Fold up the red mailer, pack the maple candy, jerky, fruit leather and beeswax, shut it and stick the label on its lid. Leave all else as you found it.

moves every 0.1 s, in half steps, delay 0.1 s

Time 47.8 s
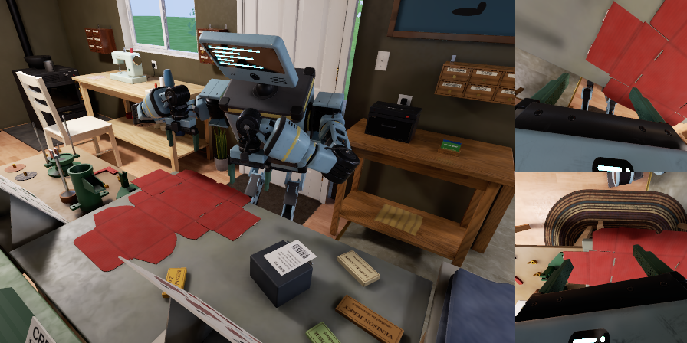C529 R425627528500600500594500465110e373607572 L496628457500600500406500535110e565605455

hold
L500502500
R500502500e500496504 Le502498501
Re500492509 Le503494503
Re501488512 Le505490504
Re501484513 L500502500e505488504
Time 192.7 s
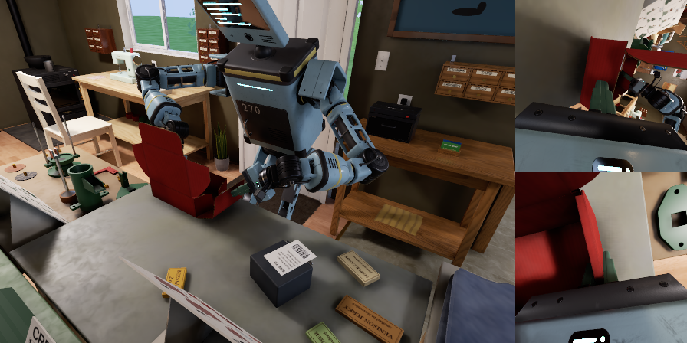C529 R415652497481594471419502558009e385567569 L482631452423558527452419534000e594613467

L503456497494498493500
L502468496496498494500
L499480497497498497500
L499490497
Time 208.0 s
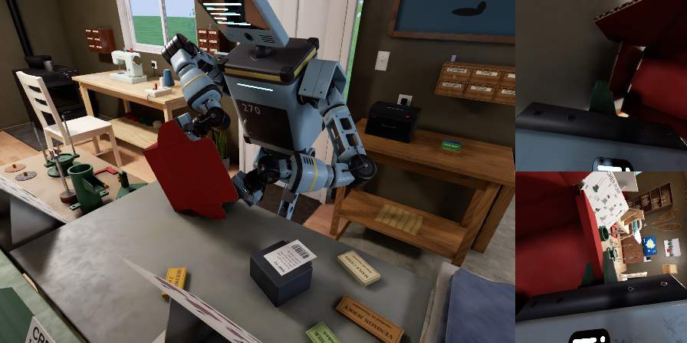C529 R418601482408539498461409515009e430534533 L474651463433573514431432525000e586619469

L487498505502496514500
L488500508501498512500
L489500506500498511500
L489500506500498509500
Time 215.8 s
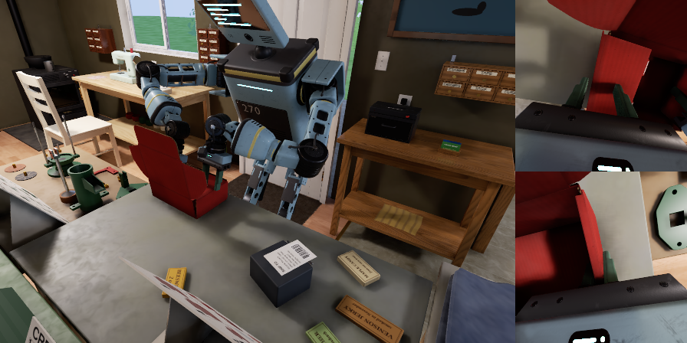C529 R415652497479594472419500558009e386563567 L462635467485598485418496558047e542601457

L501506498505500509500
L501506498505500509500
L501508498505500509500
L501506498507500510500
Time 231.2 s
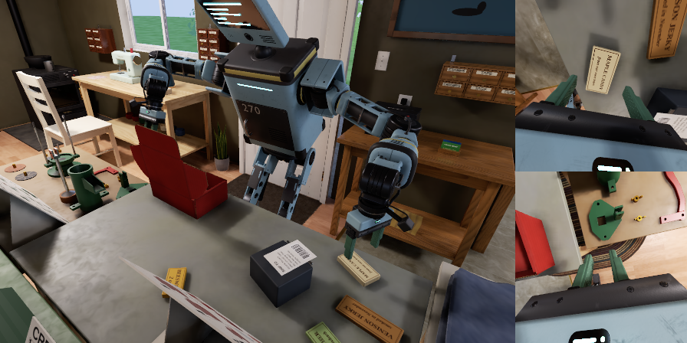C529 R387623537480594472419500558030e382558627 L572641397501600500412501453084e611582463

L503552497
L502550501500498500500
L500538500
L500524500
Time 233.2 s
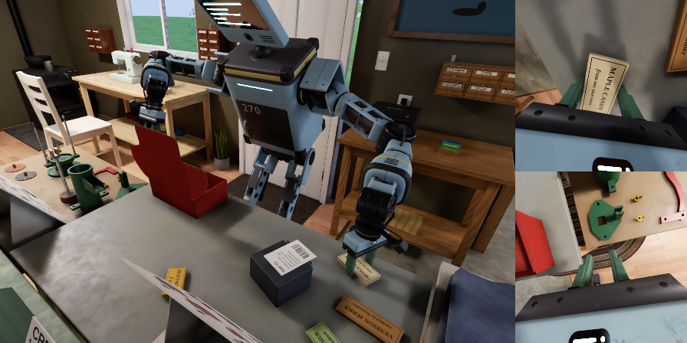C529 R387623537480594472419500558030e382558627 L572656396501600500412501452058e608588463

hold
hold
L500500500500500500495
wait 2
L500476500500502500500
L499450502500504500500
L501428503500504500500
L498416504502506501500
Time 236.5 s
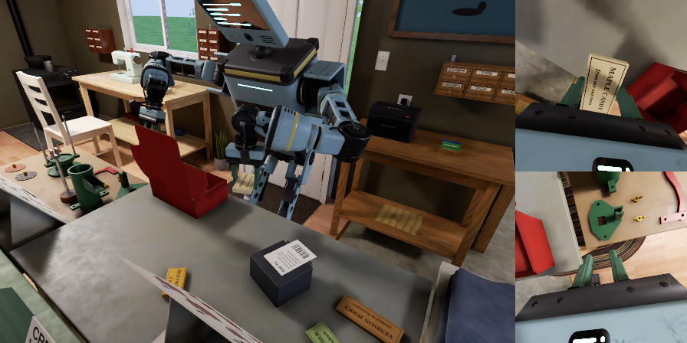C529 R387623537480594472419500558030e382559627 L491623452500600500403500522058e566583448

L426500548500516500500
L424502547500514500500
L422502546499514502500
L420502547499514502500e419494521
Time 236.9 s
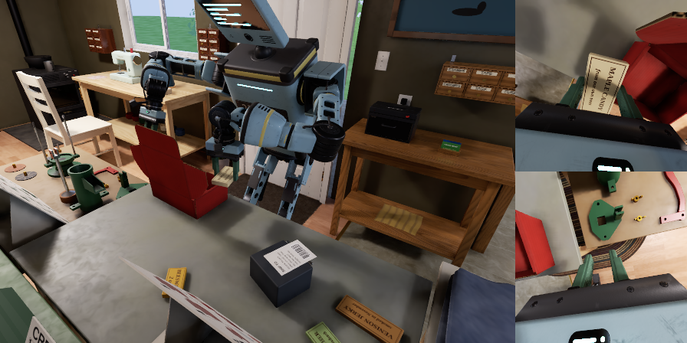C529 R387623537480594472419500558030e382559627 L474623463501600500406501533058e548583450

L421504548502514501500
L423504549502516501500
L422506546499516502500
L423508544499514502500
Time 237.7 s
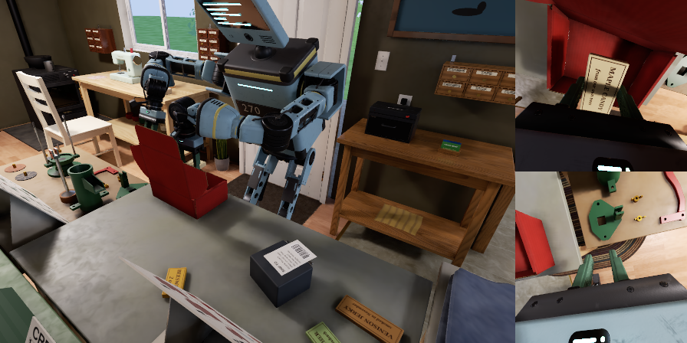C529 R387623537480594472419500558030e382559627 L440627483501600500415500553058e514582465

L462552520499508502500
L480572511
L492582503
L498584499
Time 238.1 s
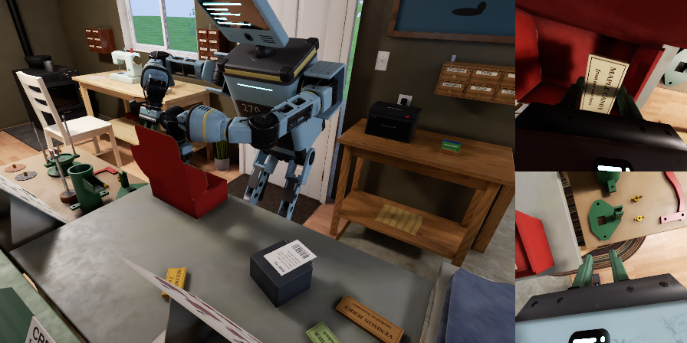C529 R387623537480594472419500558030e382559627 L431638488500600500418500558058e506586473

L499566497
L499544497
L500520500
hold
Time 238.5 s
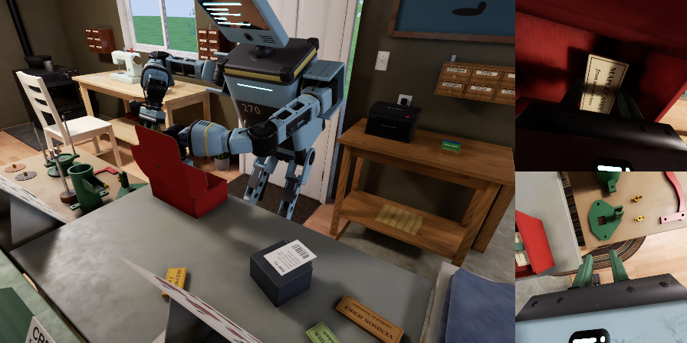C529 R387623537480594472419500558030e382559627 L430653488500600500418500558058e506593476

hold
hold
L500502500
L500506500
L500510500
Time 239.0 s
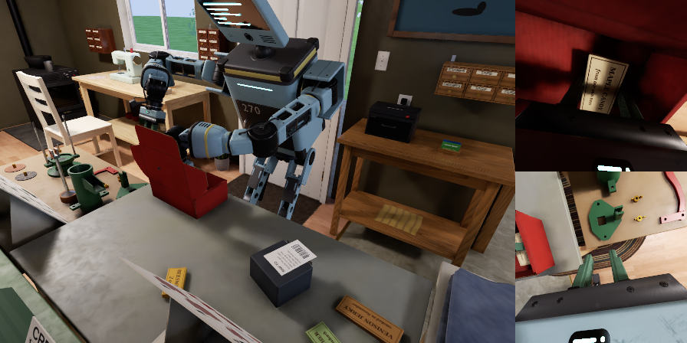C529 R387623537480594472419500558030e382559627 L430654488500600500418500558058e506594476

L502508501
L502504501
L500502500
hold
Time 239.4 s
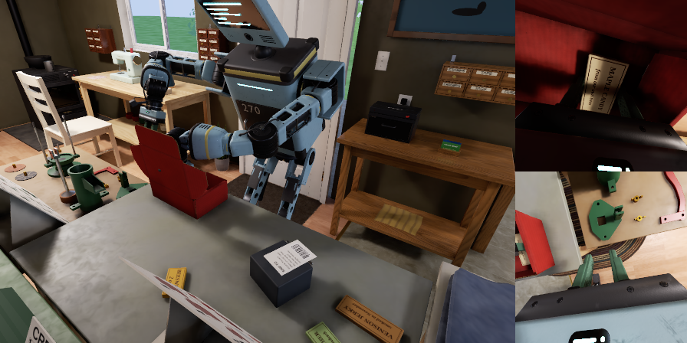C529 R387623537480594472419500558030e382559627 L430655488500600500418500558058e506595476

hold
L500500500500500500517
hold
hold
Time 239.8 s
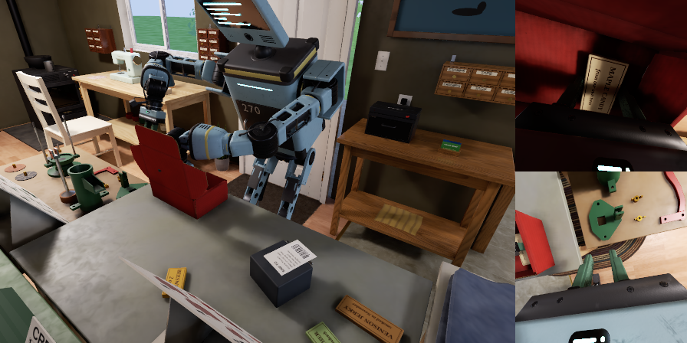C529 R387623537480594472419500558030e382559627 L430655488500600499418500558070e506595476

hold
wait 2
L502496501
L502476501
L502452501
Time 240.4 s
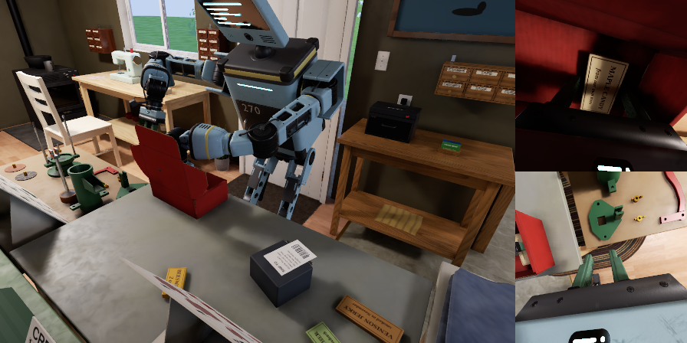C529 R387623537480594472419500558030e382559627 L431655488500600499418500558075e506595476

L502428501
L502412501
L506406501
L516414498501498498500
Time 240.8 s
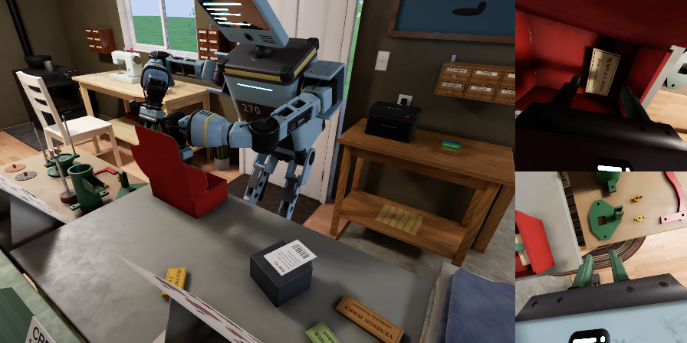C529 R387623537480594472419500558030e382559627 L431638488499600499418500558075e507588473

L538438489501492498500
L560462479500488500500e549490454
L577478471500484500500
L585484468501482498500e575484444
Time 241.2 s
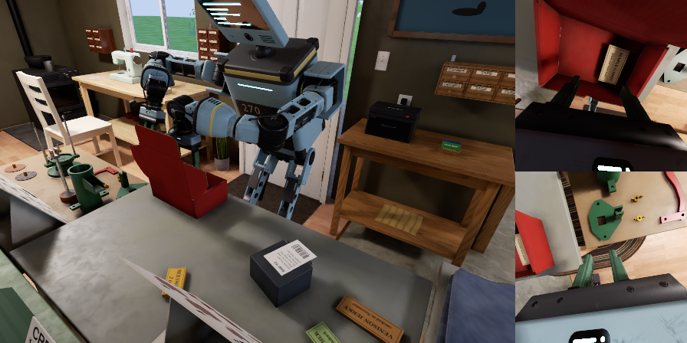C529 R387623537481594472419500558030e382559627 L441625485499600499415500552075e512583466

L585488466501482498500
L584488463501480498500e581492455
L587496462501478498500
L588500460500476500500e590490466
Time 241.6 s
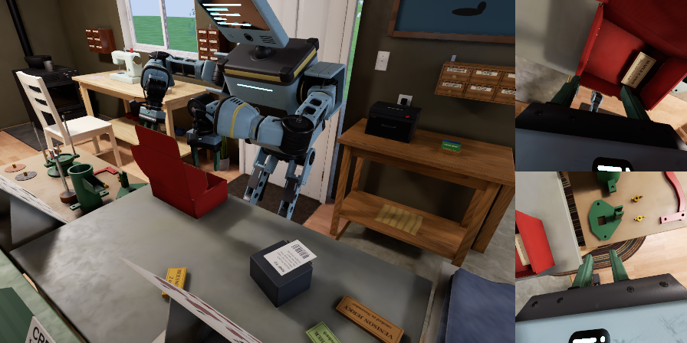C529 R387623537480594472419500558030e382559627 L460622477500600499408500539075e529581455

L588502460500476500500e594478470
L588502460501476498500
L588504460501476498500
L588504460503476499500
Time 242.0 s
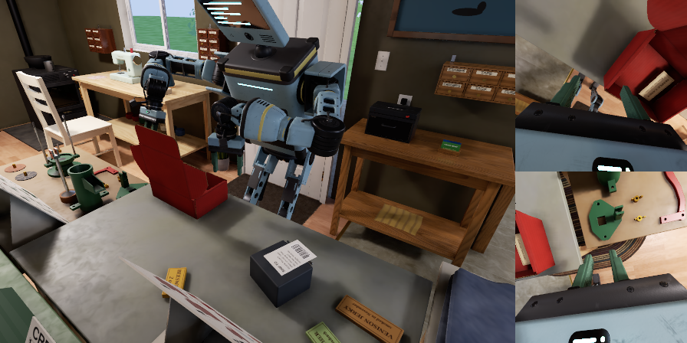C529 R387623537480594472419500558030e382558627 L479623469500600499402500521075e550579449

L588504460502474501500e596496495
L587504462500474500500
L590502461499476497500
L589500459501476498500
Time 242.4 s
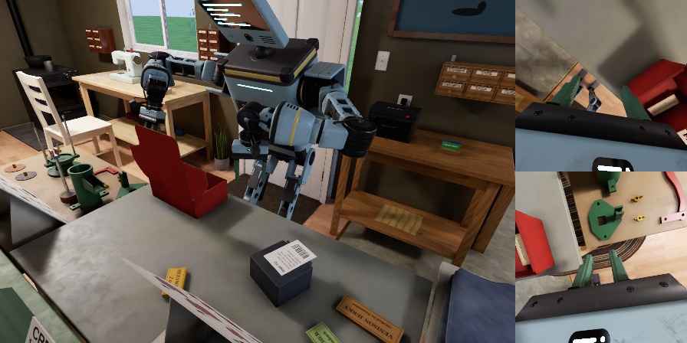C529 R387623537480594472419500558030e382559627 L499623460500600499400500502075e572579448

L589502459501476498500
L590502459500476500500
L590502459500476500500
L590502461500476500500e585478536
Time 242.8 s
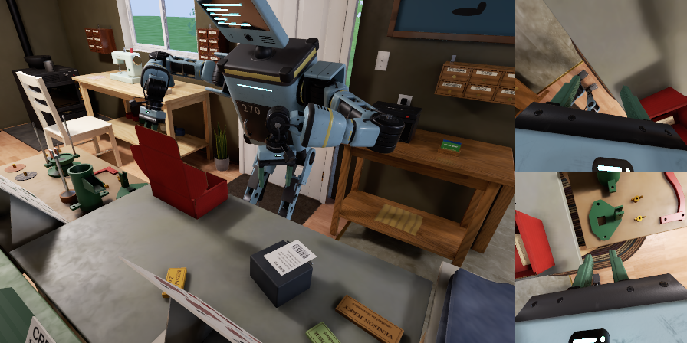C529 R387623537480594472419500558030e382559627 L519624451500600500401500483075e593577452

L587502462500476500500
L587502462500474500500
L588504460501474498500
L588504460501476498500
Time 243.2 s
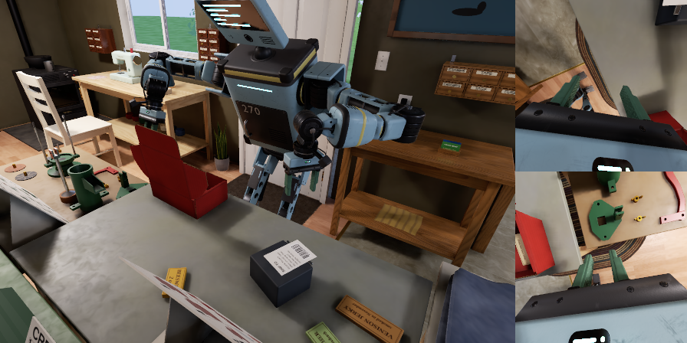C529 R387623537480594472419500558030e382559627 L538624443500600500406500465075e611573461

L585504461500476500500
L586504460498476499500
L588504460498476499500
L589504463500476500500
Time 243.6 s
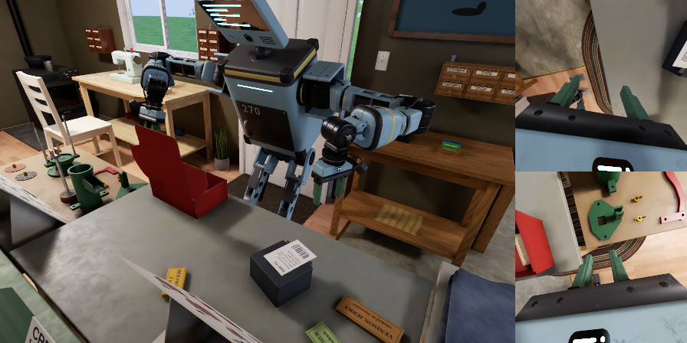C529 R387623537480594472419500558030e382559627 L557625434500600500414500448075e623570471

L590504466500476500500
L591502464500474500500
L590502461501474498500
L588504460501476498500
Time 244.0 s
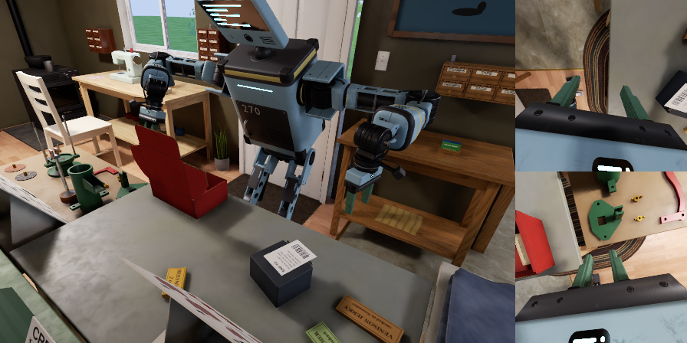C529 R387623537480594472419500558030e382559627 L577626426500600500426500433075e631566480

L586504460498476499500
L583504461498476499500
L585504461500476500500
L582504464500476500500
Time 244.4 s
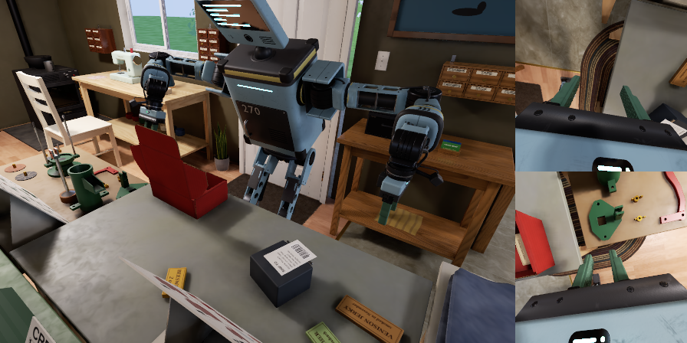C529 R387623537480594472419500558030e382559627 L596627417500600500440500420075e633564484

L563504471498482499500
L541502481499488497500
L519500491
L505500498500498500500
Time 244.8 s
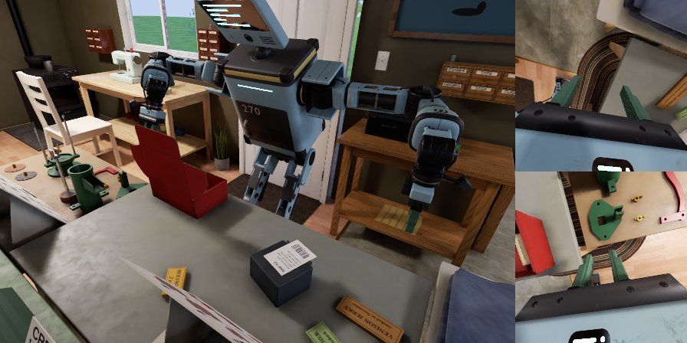C529 R387623537480594472419500558030e382559627 L608627411501600500450500413075e633564484

L500500500
hold
B501500499
B508504493
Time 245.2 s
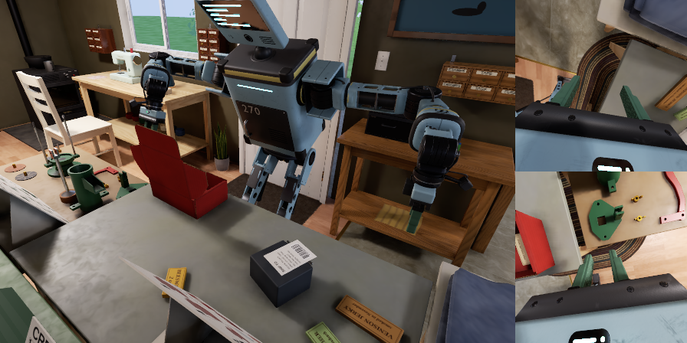C529 R387623537480594472419500558030e382559627 L609627411500600500450500413075e633564484

B520511482
B533518470
B543523462
B549525457
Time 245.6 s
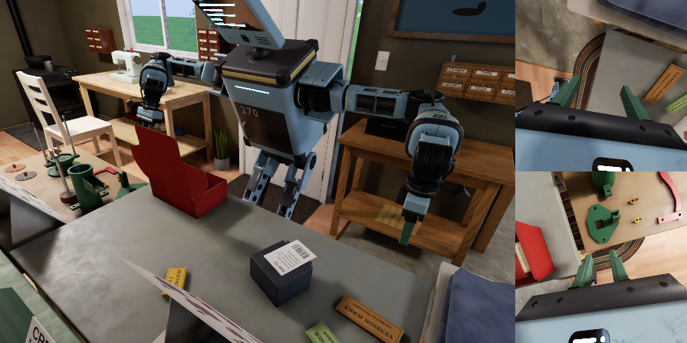C529 R383623535478594473423500563030e383559626 L596627395500600500445500417075e627564469

B549524457
B543521462
B533517470
B520511481
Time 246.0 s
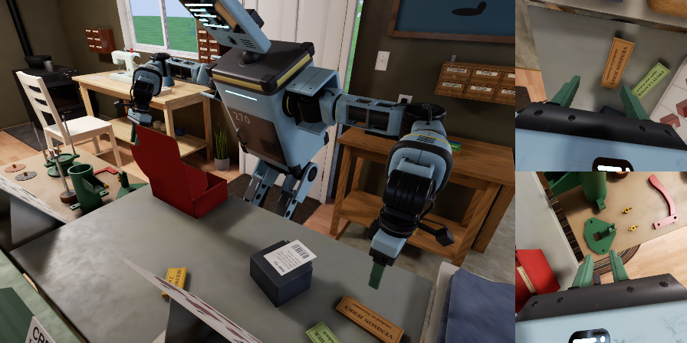C529 R374623529476594476431500572030e386559620 L568628364501600500435501424075e608564434

R504498506
hold
hold
hold
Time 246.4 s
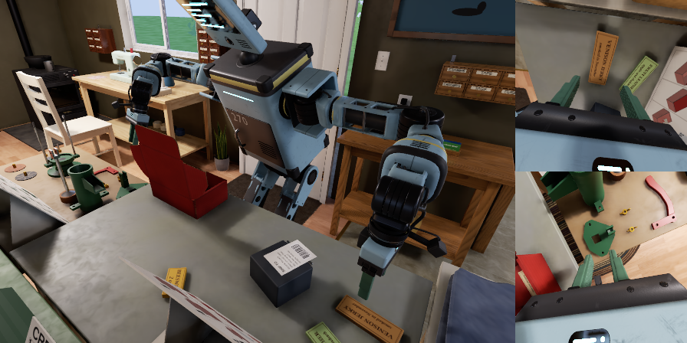C529 R373623530475594477433500574030e387559618 L564627360500600500433500425075e602564425

hold
hold
hold
hold
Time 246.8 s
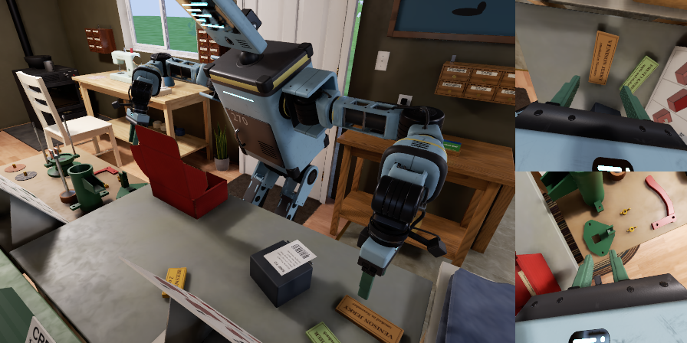C529 R373623529475594477433500574030e387559618 L563628360500600500433500426075e603564425

hold
L503520497
L508540497
L511556496500498500500
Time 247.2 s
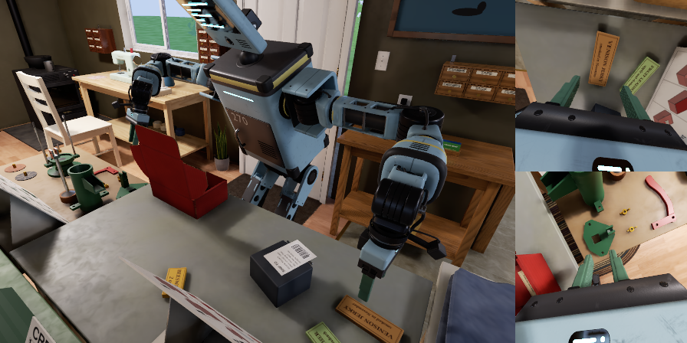C529 R373623529475594477433500574030e387559618 L564630359500600500433500426075e603564425

L511566494
L509572495
L508568497
L504552500
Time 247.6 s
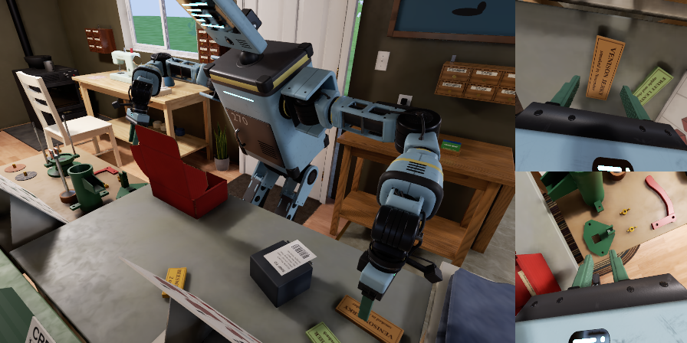C529 R373623529475594477433500574030e387559618 L566645358501600500434501425075e601566423

L501532498
L501516498
L500504500
hold
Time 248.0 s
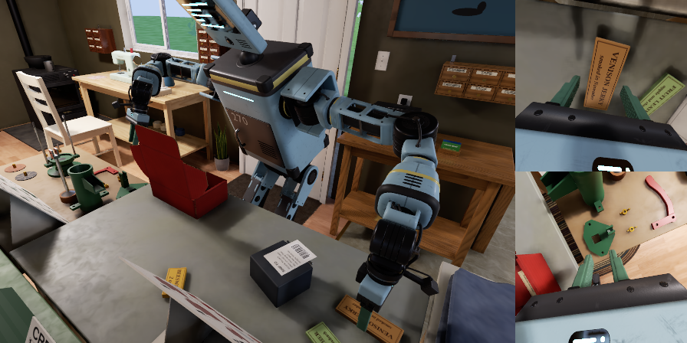C529 R373623529475594477433500574030e387559618 L566651358500600500434500425075e599568422

hold
L499510497
L499520497
L499522497
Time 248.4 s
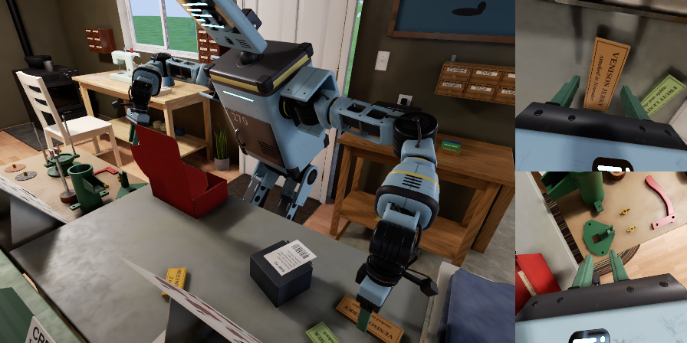C529 R373623530475594477433500574030e387559618 L566653358500600500434500425075e599568422

L499516497
L500508500
hold
hold
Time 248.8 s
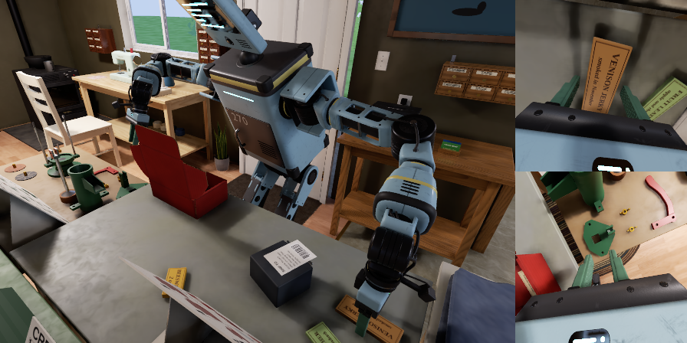C529 R373623529475594477433500574030e387559618 L566656358500600500434500425075e598569421

hold
L500500500500500500495
hold
L500500500500500500495
hold
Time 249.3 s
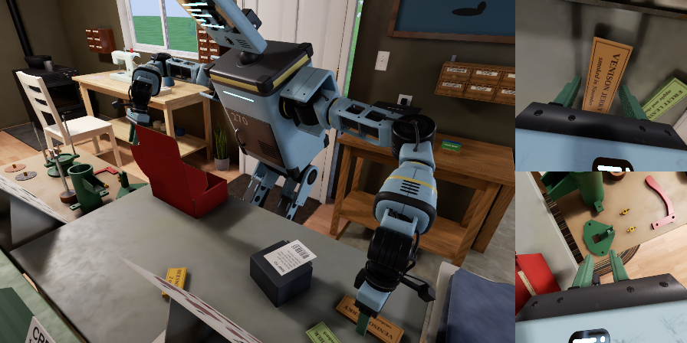C529 R373623529475594477433500574030e387559618 L566656358500600500434500425065e598569421

L500500500500500500495
hold
L500500500500500500495
hold
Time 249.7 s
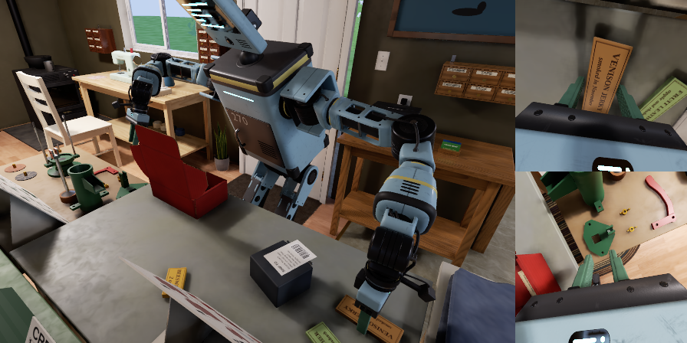C529 R373623529475594477433500574030e387559618 L566656358500600500434500425055e598569421

L500500500500500500495
hold
hold
L500500500500500500505
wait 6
L500476500
L497450501500502500500
L497426503
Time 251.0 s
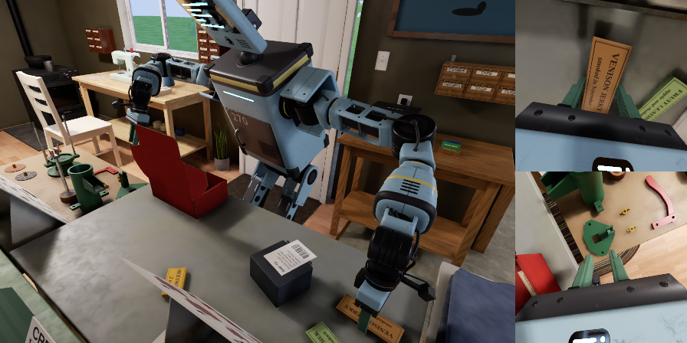C529 R373623529475594477433500574030e387559618 L566654358500600500434500425054e598569421

L496414505500504500500
L489416506500506500500
L475428511501508498500
L460446521501508498500
